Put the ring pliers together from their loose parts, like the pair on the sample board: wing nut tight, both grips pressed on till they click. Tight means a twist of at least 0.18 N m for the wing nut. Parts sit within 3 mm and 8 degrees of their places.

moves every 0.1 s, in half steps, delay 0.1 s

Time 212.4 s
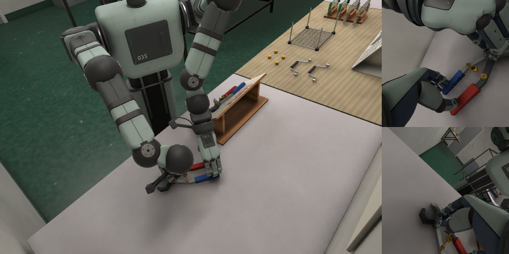C544 R464663364500600500459500591008t512527605i518545606m503549606r489550603e437586387 L495665371500600498473502596037t513485604i518436605m503435605r490435602e514561427

R499500509500610500500t502521492i499491495m500497497r501497499
R499500511500612500500t504530486i499489493m500494496r501496499
R502500512500612500500t504529486i499487492m500491496r500496498
R504498511500612500500r500497499
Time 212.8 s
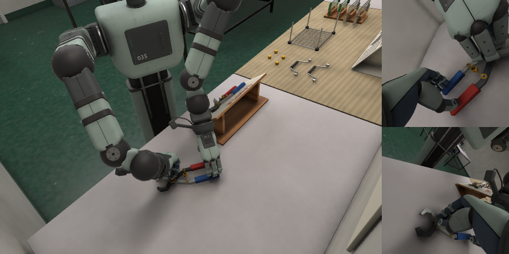C544 R464663366501600500539500592001t512532604i517541604m503550605r490548602e423575383 L495665371500600498473502596037t513486604i518436605m503436605r490435602e514561427

R505498509500610500500t505526488i499485492
R507498508501610502500t505526487
R508498506499612503500
R508498504498612501500e474460517
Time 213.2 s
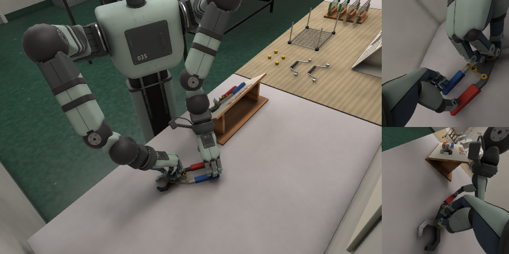C544 R466663367500600500594500534001t512532604i518541604m502550605r490548602e413563384 L495665371500600498473502596037t512486604i518436605m503436605r490435602e514561427

R509498501498610501500 Li500497500
R506498500498596501500m502490495
R506498498498578501500t503519492i499488494m501492497
R504498499500546500500t501507498i499496498m500497499r500499500
